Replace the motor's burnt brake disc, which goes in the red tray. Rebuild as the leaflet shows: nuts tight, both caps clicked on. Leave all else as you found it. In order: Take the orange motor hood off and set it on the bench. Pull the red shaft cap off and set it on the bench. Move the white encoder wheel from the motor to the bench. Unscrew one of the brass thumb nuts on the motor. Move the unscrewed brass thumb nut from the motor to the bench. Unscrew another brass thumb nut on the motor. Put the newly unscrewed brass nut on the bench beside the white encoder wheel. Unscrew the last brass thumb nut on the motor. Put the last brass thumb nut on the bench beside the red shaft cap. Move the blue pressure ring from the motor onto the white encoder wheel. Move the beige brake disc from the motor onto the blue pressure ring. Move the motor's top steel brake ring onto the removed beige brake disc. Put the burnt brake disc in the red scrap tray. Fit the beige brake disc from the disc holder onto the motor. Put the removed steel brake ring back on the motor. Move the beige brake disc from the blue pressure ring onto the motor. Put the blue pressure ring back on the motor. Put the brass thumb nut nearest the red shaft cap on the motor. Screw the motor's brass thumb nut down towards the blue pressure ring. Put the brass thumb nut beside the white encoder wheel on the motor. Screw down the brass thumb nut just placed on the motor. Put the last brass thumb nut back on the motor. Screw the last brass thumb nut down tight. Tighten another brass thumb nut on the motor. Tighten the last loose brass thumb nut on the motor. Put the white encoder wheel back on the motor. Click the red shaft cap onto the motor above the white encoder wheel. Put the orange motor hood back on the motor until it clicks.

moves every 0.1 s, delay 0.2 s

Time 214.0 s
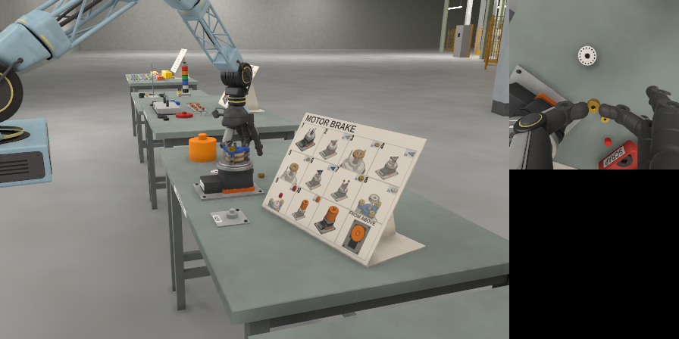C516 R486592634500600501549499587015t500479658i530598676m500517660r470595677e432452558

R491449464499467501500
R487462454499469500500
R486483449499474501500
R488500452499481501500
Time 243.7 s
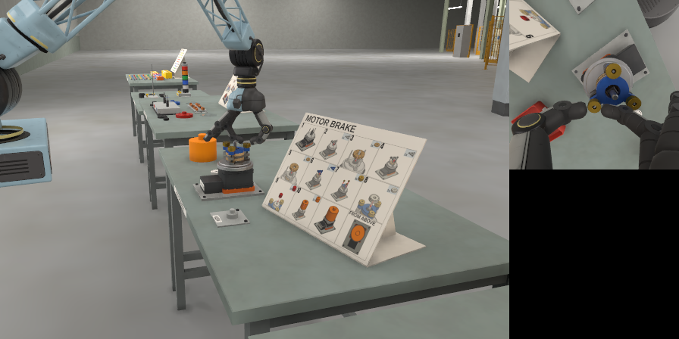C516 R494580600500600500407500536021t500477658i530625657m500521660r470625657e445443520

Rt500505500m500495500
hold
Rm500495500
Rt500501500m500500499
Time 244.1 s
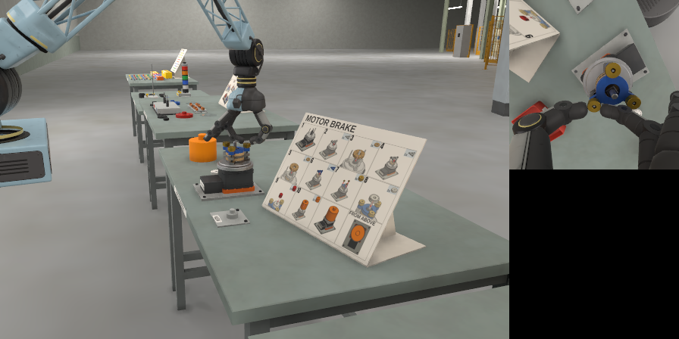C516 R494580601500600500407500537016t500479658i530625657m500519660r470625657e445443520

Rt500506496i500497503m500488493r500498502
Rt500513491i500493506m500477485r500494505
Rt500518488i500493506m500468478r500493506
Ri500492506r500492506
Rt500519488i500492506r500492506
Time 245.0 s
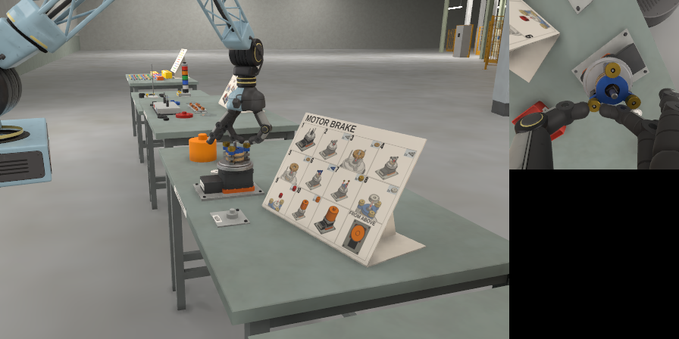C516 R494580601500600500407500537014t500480658i530611668m500518661r470612667e445443520

Ri500492505r500492505
R500501499500503500500r500492504
R500501499500520500500
R500501499500538501500
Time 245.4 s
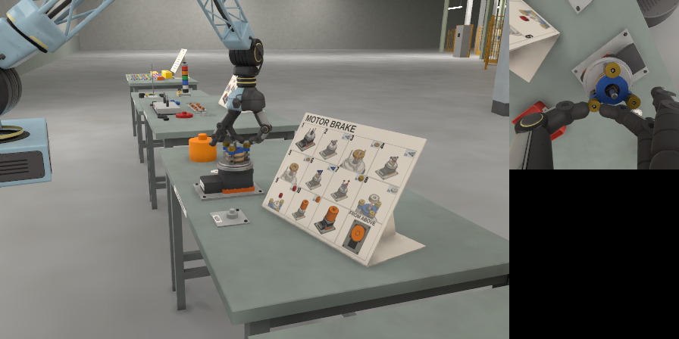C516 R494580601500600500407500537014t500480658i530603673m500518661r470604672e445443520

R500501499500548501500r500496501
R500502499499551500500
R500502499499551500500
R499502499500551500500
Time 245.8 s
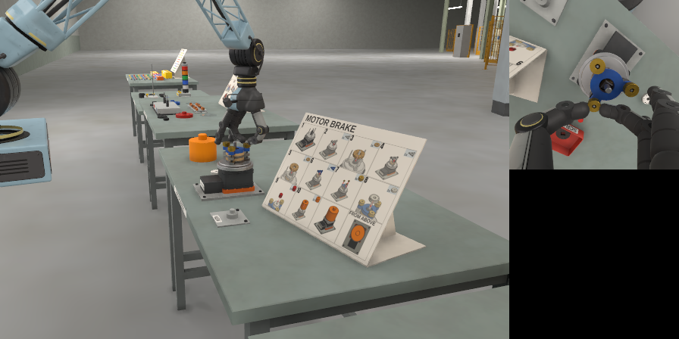C516 R494580601500600500432500573014t500480658i530600675m500518661r470597675e442441524

R500502499500551500500
R500502499500551500500
R499501500500550500500
R499501499500547500500
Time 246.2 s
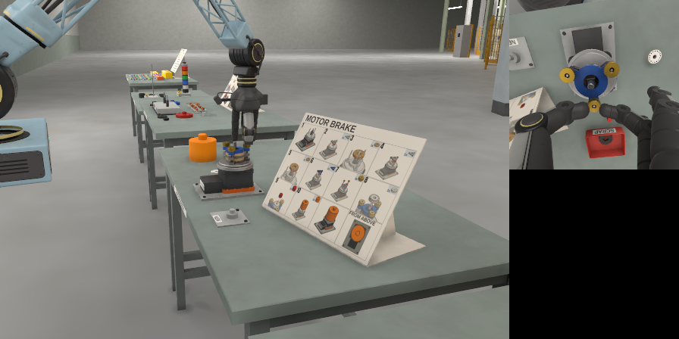C516 R494580601500600500498500600014t500480658i530600675m500518661r470594676e435438532

R499501500500531500500
hold
hold
hold
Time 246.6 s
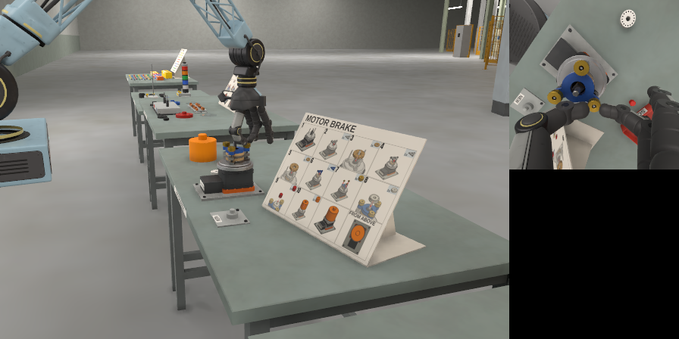C516 R494580601500600500556500583014t500480658i530600675m500518661r470594676e430437538

R500500499t500510494m500482490
Rt500501500m500499500
Rt500499500m500501500
hold
R500500500t500498500m500501500
Rt500498500i500502499m500502500r500502499
Rt500496500i500507496m500503500r500509496
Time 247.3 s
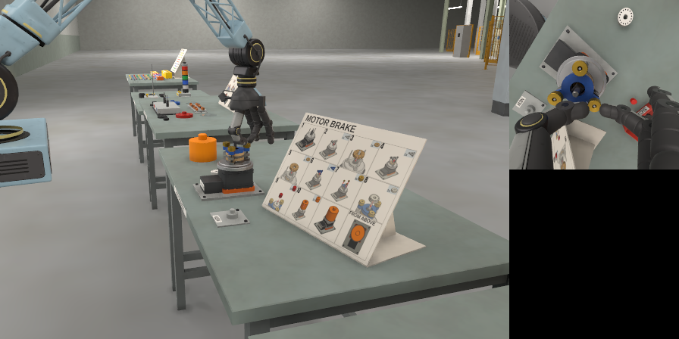C516 R494580600500600500557500582015t500480658i530600675m500519661r470594676e430437538

Ri500514491r500519490
Ri500514491m500501499r500517490
R500497500i500513491r500516489
R500489500i500511491r500513491
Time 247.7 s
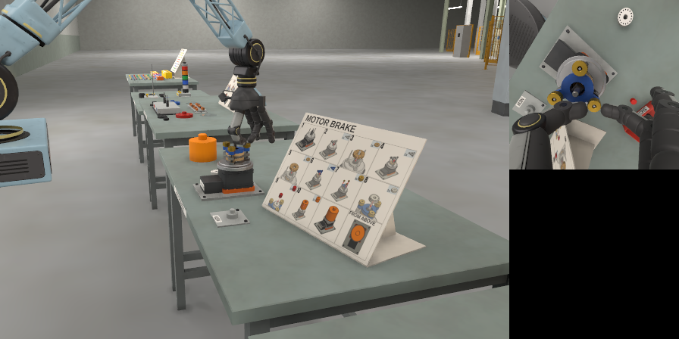C516 R494580601500600500557500582021t500477658i530606671m500521661r470603672e430437538

R496483500500501500500i500508493r500510492
R486482503500504500500r500506495
R474488506499507500500
R465493508499509500500
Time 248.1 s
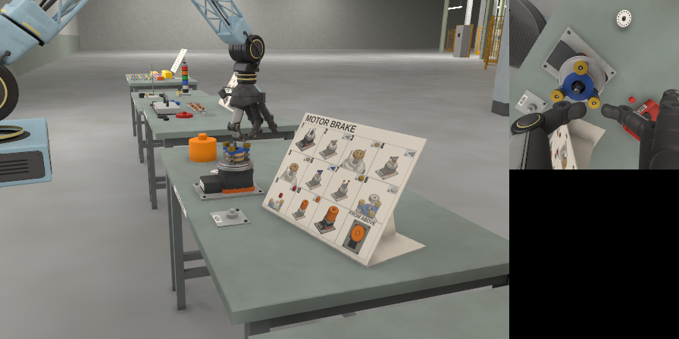C516 R493576601500600500558500582022t500476658i530619662m500521660r470622660e428435537

R465499507500509500500t500501500i500505496r500501499
R474504505500506500500
R485507503500503501500i500505496
R494505502i500504496
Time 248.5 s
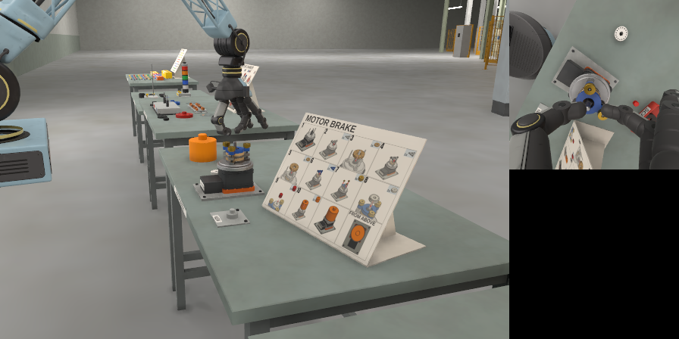C516 R481573604500600500567500575022t500476658i530619662m500521660r470624657e420429539

hold
R500500499500500500500
hold
R500503500
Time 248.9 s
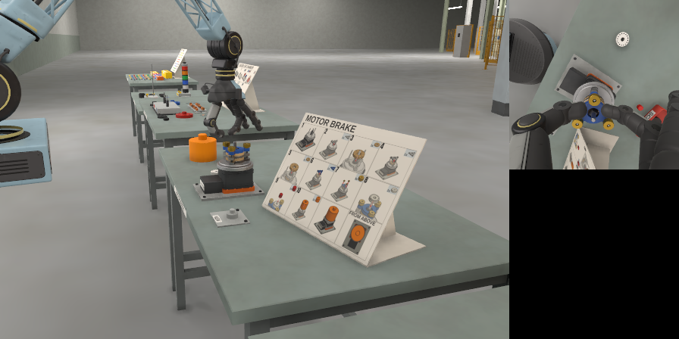C516 R477575604500600500569500573021t500477658i530624658m500521660r470624657e419429540

R500508500
R500514501
R501515500
R503511497
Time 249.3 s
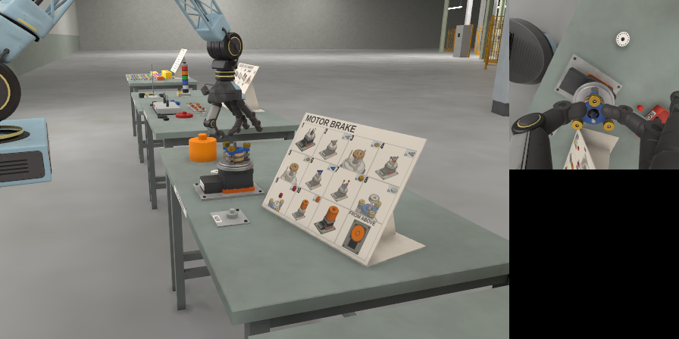C516 R477577604500600500569500573021t500477658i530625657m500521660r470624657e420431541

R510504491
R514501491
R511501503
R502501515
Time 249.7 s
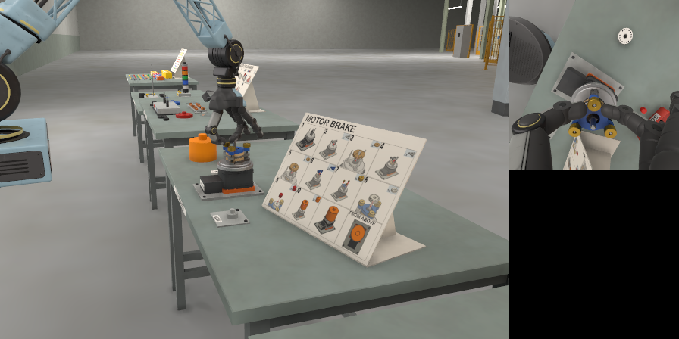C516 R479581603500600500569500573021t500477658i530625657m500521660r470624657e422432541

R491500520
R483500519t500502499
R477501515t500505498
R480501504t500507497
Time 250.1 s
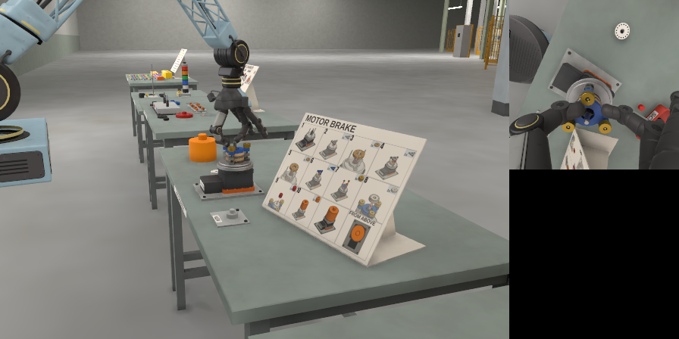C516 R480581605499600500568501573027t500471660i530625657m500521660r470624657e422433543

R489501489t500505498
R499499481t500502500
R509500479
R517500481t500499500
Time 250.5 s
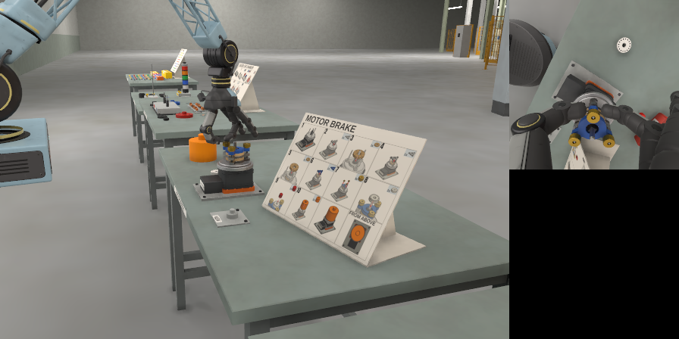C516 R474581607500600500568500573021t500476657i530625657m500521660r470624657e419431544

R522501486t500499500
R515502498m500493498
R500500511m500496499
R489499514500494500500m500499500
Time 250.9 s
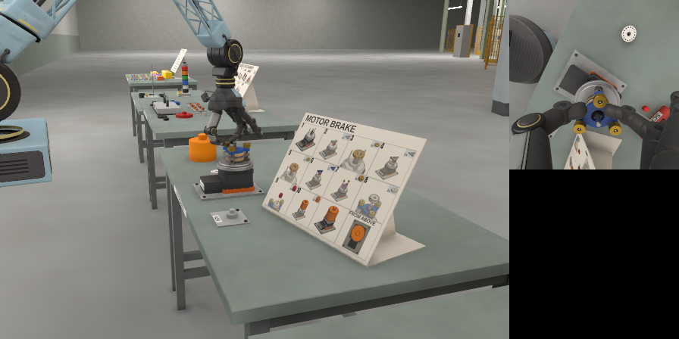C516 R479581600500600500568500573024t500476658i530625657m500524661r470624657e422431540

R490499509500479500500
R497499503500465500500
R501499500500459500500m500501500
R500499500500458500500
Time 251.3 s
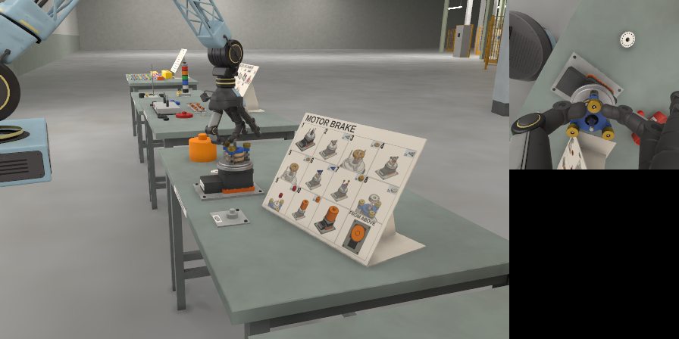C516 R477581605500600500559500581021t500476658i530625657m500521660r470624657e422432541

R500499500500458500500
R500499500500465500500
R500499500500480500500
hold
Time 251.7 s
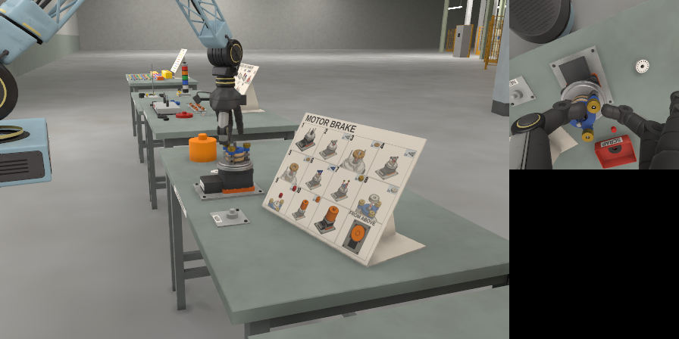C516 R477581605500600499503501600022t500476658i530625657m500521660r470624657e427433536

R500500500
hold
hold
Rt500501500m500499500
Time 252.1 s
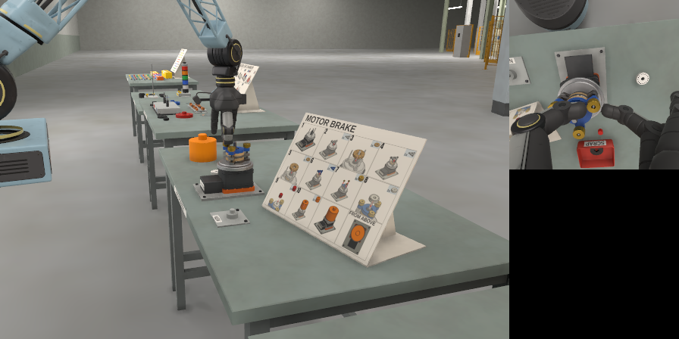C516 R477581605500600499485501599022t500476658i530625657m500522660r470624657e429434534

Rt500505500m500496500
Rm500495500
Rm500495500
Rt500504500m500495500
Rt500504497i500498502m500491495r500498502
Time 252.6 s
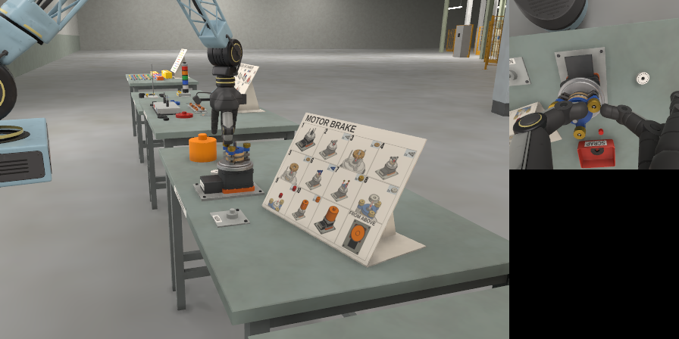C516 R477581605500600499486501599016t500479658i530625657m500519660r470624657e429434534

Rt500511493i500494505m500480488r500496504
Rt500518488i500493506m500470479r500493506
Rt500519488i500492506m500470479r500492506
Rt500520487i500492506m500468478r500492506
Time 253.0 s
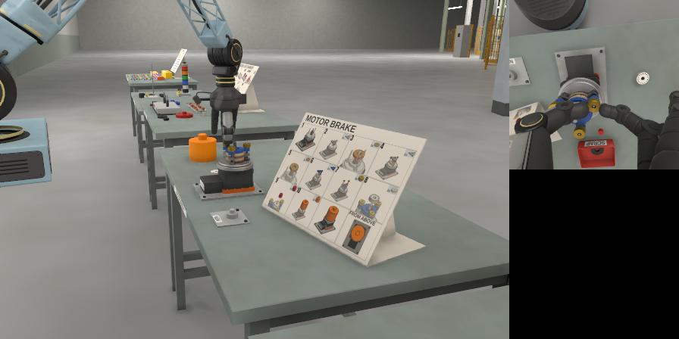C516 R477580605500600499486501599015t500479658i530623658m500518660r470623658e429434534

Ri500492506r500492506
Ri500492505r500492505
Ri500492505r500492505
Ri500492505r500492505
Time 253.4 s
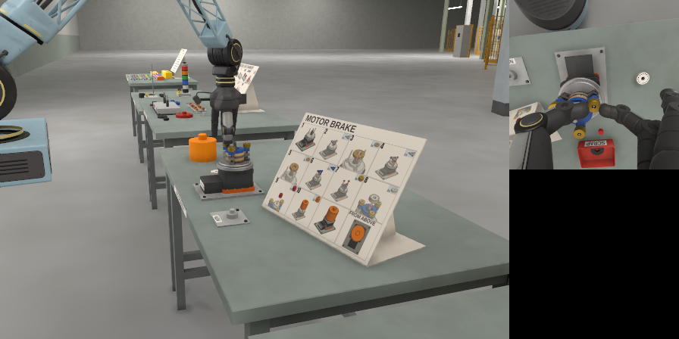C516 R477580605500600499486501599014t500480658i530613666m500518661r470614666e429434534

Ri500492505r500492505
R500500500500501500500i500492505r500492505
R500500500500516500500i500492504r500492504
R499500500501535500500
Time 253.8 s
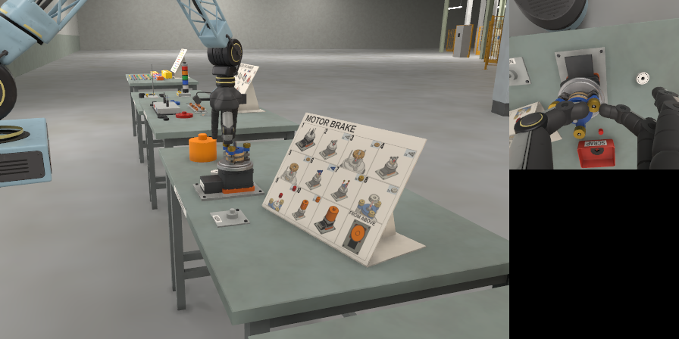C516 R477580605500600499486501599014t500480658i530604672m500518661r470604672e429434534

R499500500501548500500
R499500500500551500500i500498501m500468477r500497501
R499500500500551500500
R499500500500550500500
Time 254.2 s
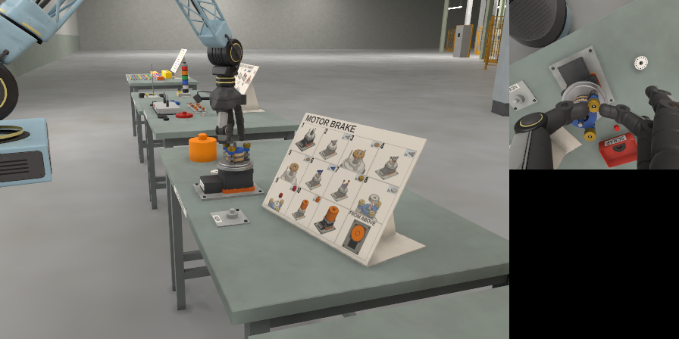C516 R477580605500600500526500596014t500480658i530596676m500518661r470596676e425432537

R499500500500550500500
R499500500499550500500
R499500500499551499500
R499501500500550499500
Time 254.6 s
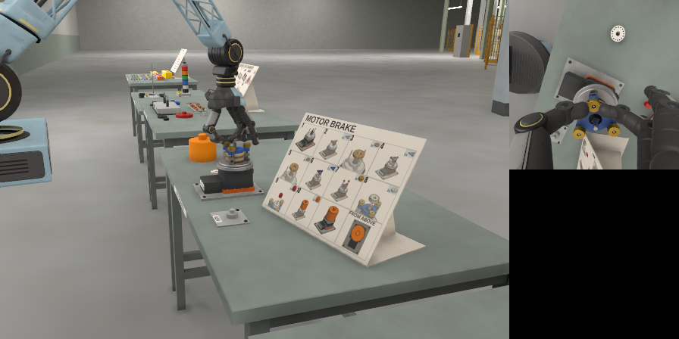C516 R477580605499600500583500555014t500480658i530595676m500518661r470594676e419432544

R499500501500534499500
R499500501500515500500
hold
hold
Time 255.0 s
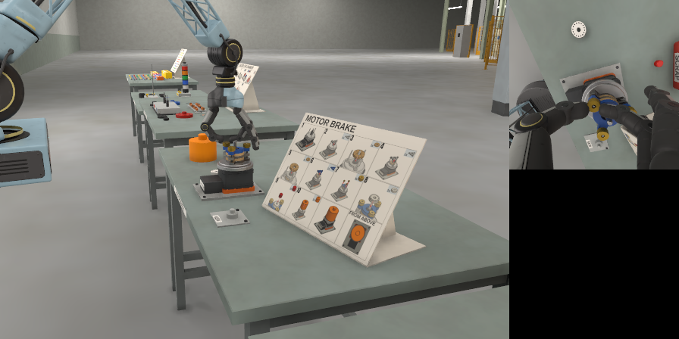C516 R477580605500600500600500494014t500480658i530595676m500518661r470594676e413431550

Rt500513493m500479488
Rt500502499m500496498
Rt500499500m500501500
hold
Rt500498500m500501500
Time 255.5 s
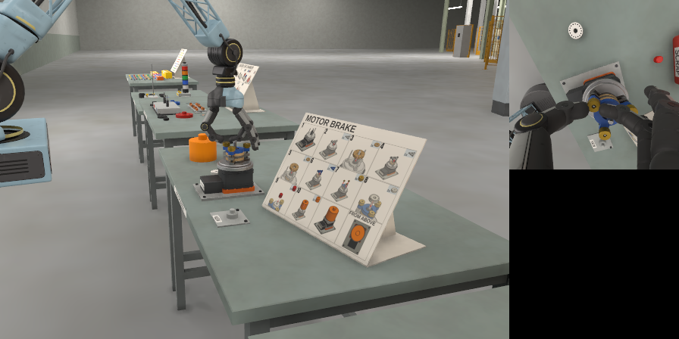C516 R477580605500600500600500491015t500480659i530595676m500518661r470594676e413431551

R500499500m500501500
Rt500495500m500504500
Rt500496500i500505497r500506497
Rt500498500i500517491m500502499r500518491
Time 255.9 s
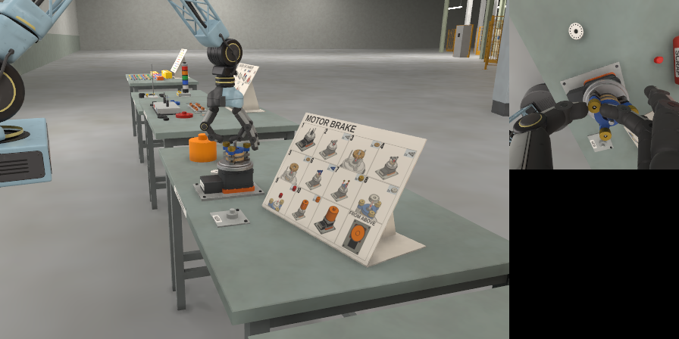C516 R477580605500600500600500491017t500478658i530595676m500519661r470594676e413431551

Ri500520488r500520489
R500499499i500516490r500518488
Ri500514490r500512491
Rt500501500i500510492r500510492
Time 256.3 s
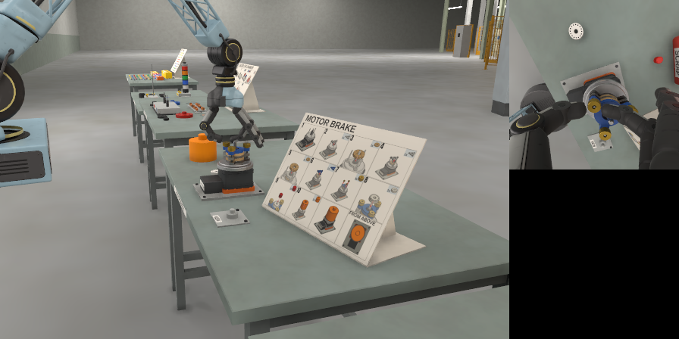C516 R477580605500600500600500491023t500475658i530611667m500522660r470611668e413431551

Ri500507494r500507494
R500500500500489500500i500504497
R500501500500470500500
R500500499500456500500
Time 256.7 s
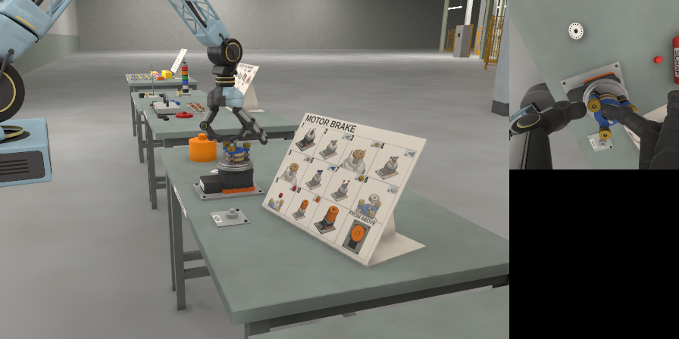C516 R477580605500600500600500497022t500476658i530623658m500522660r470623658e413431550

R500500499500451500500
R499500499500450500500
R499500500500450500500
R500500500500450501500
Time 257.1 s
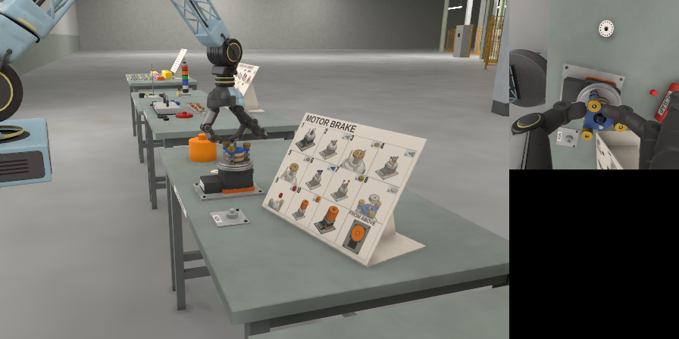C516 R477580605500600500586500552022t500476658i530625657m500522660r470624657e417431546

R500500500500450501500
R501501500500450500500
R500501500500450500500
R500501500500461500500e516505484
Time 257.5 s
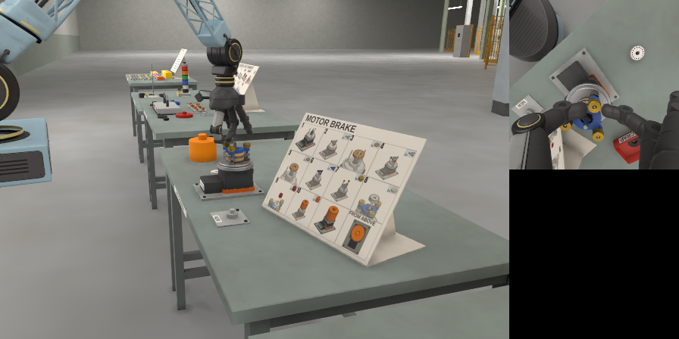C516 R477580605500600500530500595022t500476658i530624657m500522660r470624657e423432539

R500500499500480500500
hold
hold
hold
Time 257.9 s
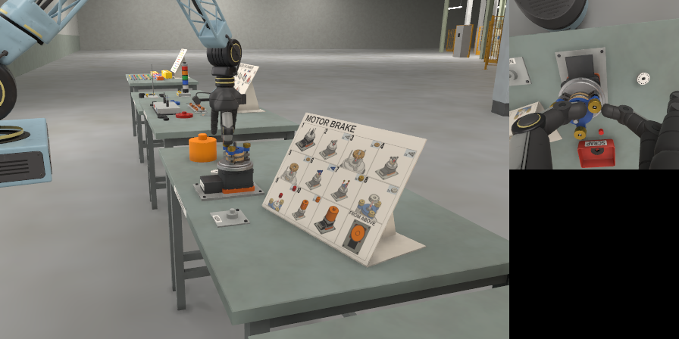C516 R477581604500600499485501599022t500476658i530624657m500522660r470624657e429434533

hold
R500500500t500502500m500498500
Rt500505500m500495500
Rm500495500
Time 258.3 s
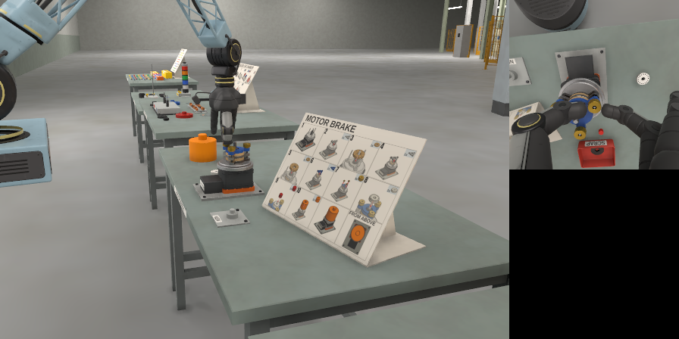C516 R477580604500600500486501599022t500476658i530624657m500522660r470624657e429433533

Rt500504500m500495500
Rt500504500m500499500
Rt500505496i500498502m500488493r500497502
Rt500512491i500494505m500477485r500494505
Rt500518487i500493506m500468477r500492506
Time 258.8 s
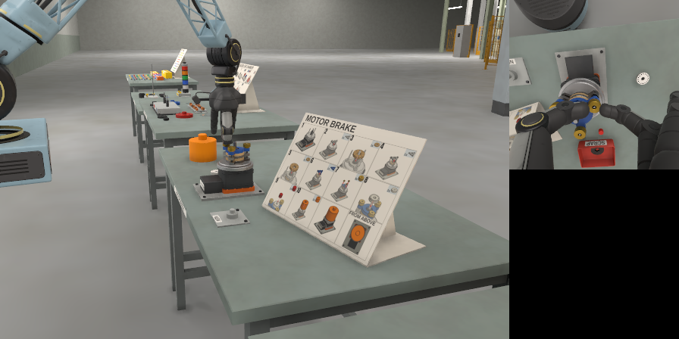C516 R477580604500600500486501599015t500480659i530624657m500519661r470624657e429433533

Ri500492506r500492506
Rt500520488i500492506m500467478r500492506
Ri500492506r500492505
Ri500492505r500492505
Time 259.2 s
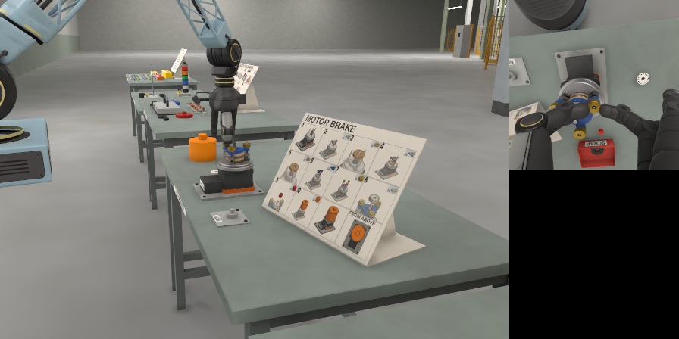C516 R477580605500600499486501599015t500480658i530616664m500518661r470615664e429434533

Rt500520487i500492505r500492505
Ri500492505r500493504
Ri500492505r500493504
R500500500500503501500i500493504r500493504
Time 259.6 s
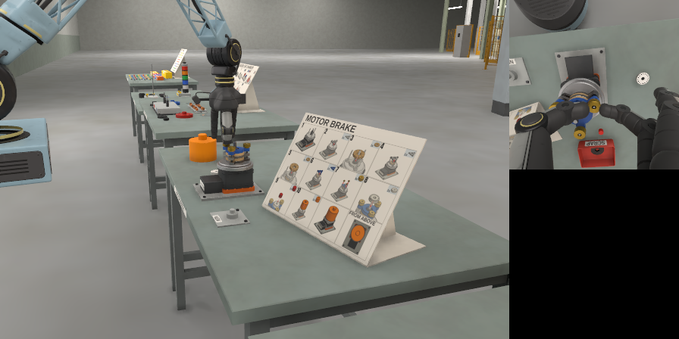C516 R477580605500600499486501599014t500480658i530607670m500518661r470606670e429433533

R500500500500520501500
R500501499500538500500r500495503
R500501499500549499500i500498501m500467477r500495502
R501500499500551499500
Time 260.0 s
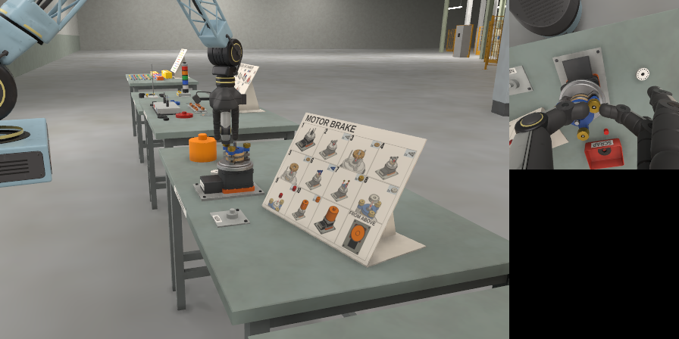C516 R477580605499600500504500600014t500480658i530599675m500518661r470599674e429434534

R501500499500552500500
R500500499500552500500
R500500498500552500500
R500500498500551500500
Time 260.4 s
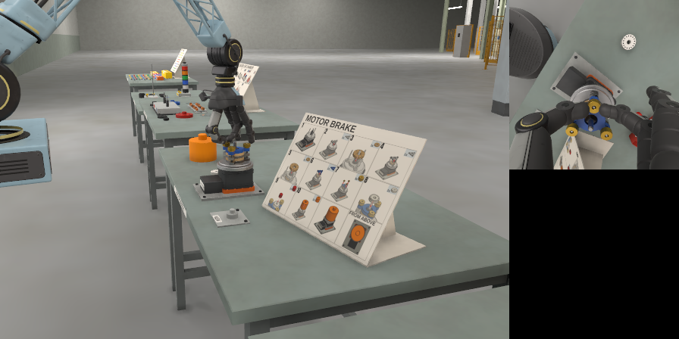C516 R477580605499600500568500573014t500480659i530598675m500518661r470594676e422432541

R499500499500551500500
R499500500499548500500
R499500499499532500500
R499500500500514499500
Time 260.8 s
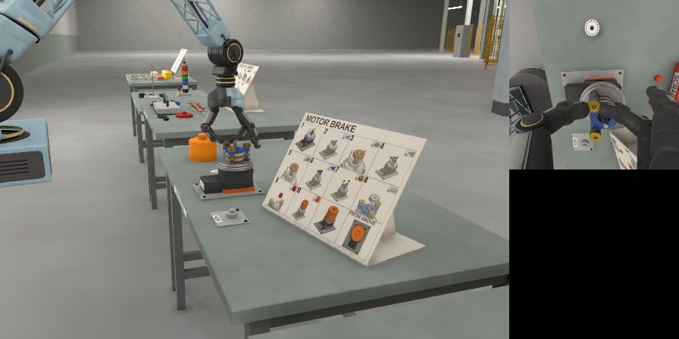C516 R477580605499600501599501511014t500480659i530598675m500518661r470594676e416431547

hold
hold
Rt500515490m500474483
R499499499t500505497m500490495
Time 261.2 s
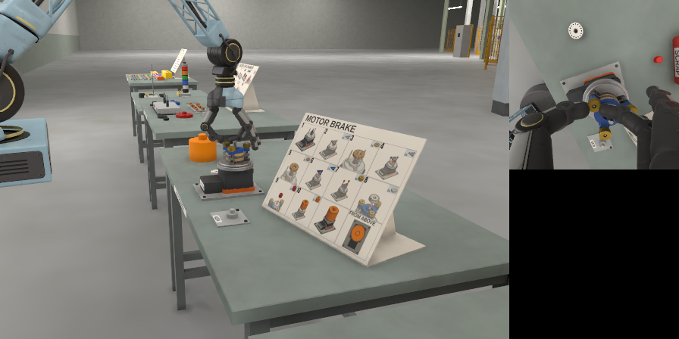C516 R477580605500600500600500492014t500481659i530598675m500518661r470594676e413431550

Rt500499500m500500501
Rm500501500
Rt500499500
Rt500498500m500501499
Rt500496500i500503498m500503499r500504498
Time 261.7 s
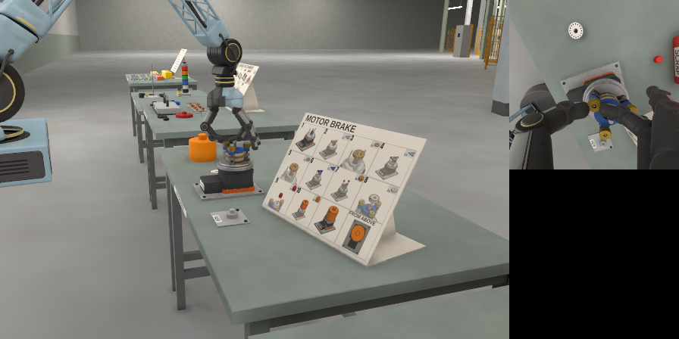C516 R477580605500600500600500491015t500480658i530598675m500519662r470594676e413431550

Rt500495500i500511494m500504499r500512494
Rt500497500i500516490m500503499r500516491
R500497500i500519487m500501499r500520488
R500490501
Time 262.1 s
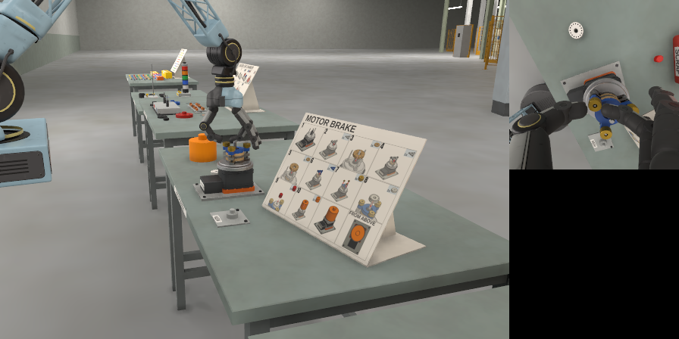C516 R477580604500600500600500491022t500476658i530604672m500522661r470601673e413431550

R502484498500501500500i500511491m500499500r500510493
R505483488500503500500r500508494
R508487476500506500500i500505496
R510492467500509501500r500505496
